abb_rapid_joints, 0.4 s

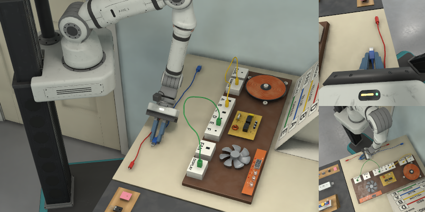R joints 19 61 130 90 -44 15, 300 -246 16, -35 -61 -71, -87 50 0, 15. Torso joints 614. Base. Camera 227 -1627 1399, 5 75 -66, 99 -10 -4
MoveAbsJ [18.9,61.1,129.7,89.9,-44.0,15.2], vmax, fine, tool0;
g_MoveTo 15.5;
Set_torso [614.3];
Set_base [0.0,0.0,0.0];

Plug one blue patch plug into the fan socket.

MoveAbsJ [18.9,60.1,130.2,90.4,-44.0,14.5], vmax, fine, tool0;
g_MoveTo 0.0;
Set_base [-0.2,0.0,0.0];
